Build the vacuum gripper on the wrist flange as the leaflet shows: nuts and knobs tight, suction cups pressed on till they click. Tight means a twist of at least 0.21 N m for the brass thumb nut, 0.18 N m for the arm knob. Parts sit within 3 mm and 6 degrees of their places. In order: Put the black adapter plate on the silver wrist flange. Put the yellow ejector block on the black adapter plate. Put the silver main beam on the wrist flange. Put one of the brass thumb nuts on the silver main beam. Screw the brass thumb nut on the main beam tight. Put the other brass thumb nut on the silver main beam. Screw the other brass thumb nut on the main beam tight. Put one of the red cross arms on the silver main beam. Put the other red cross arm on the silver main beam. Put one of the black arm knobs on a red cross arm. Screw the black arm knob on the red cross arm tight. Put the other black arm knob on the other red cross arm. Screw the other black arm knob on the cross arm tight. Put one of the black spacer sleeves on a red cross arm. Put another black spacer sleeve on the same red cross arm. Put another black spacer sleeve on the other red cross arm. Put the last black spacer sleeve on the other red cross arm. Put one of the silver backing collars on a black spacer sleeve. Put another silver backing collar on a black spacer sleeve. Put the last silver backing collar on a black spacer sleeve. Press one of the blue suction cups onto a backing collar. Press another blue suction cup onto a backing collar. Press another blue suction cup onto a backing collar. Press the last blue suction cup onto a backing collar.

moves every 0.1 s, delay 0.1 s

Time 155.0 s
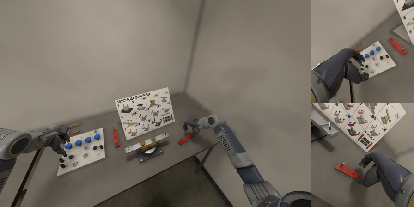C537 R559648364501600500447500585036t515521624i524572625m506573625r490540566l479539559e594618271 L397608315499600500544500410042t515482625i524425626m506425626r490460566l479461559e384604234

R501516500i500502500m500502500
R501518500t500499500
R501519499
R500518499
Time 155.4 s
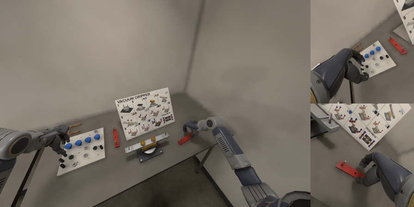C537 R559654364501600500447501585040t515519625i524574625m506574625r490540567l479539559e592620270 L397608315499600500544500410042t515482625i524425626m506425626r490460566l479461559e384604234

R500516499
R500514499
R500511499
R500508500
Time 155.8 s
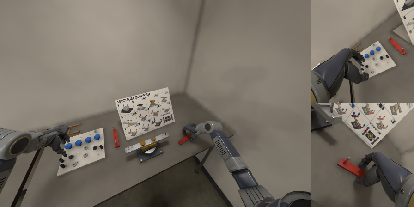C537 R559662364501600500447501585040t515520625i524574625m506574625r490540567l479539559e590622269 L397608315499600500544500410042t515482625i524425626m506425626r490460566l479461559e384604234

R500504499
R500501499e503498500
hold
hold
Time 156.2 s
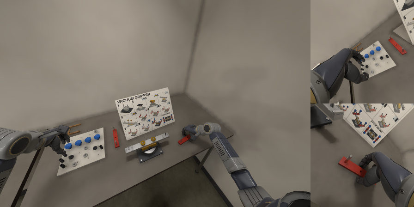C537 R559664364501600500447501585040t515520625i524574625m506574625r490540567l479539559e590623268 L397608315499600500544500410042t515482625i524425626m506425626r490460566l479461559e384604234

Rt500504500i500497500m500497500
Rt500511500i500489500m500489500
Rt501509498i500496499m500497499r500500499
Rt500502500i500498500m500499500
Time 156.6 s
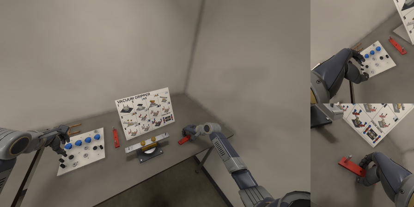C537 R559664364501600500447500585031t515524625i524570625m506570625r490540567l479539559e590622268 L397608315499600500544500410042t515482625i524425626m506425626r490460566l479461559e384604234

Rt500504499i500497500m500498500
Rt502520494i499488497m500489497r500501498l500501499
Rt504535485i497481494m499482493r500500497l500500497
Rt505540481i497479492m499480491r500500497l501500497
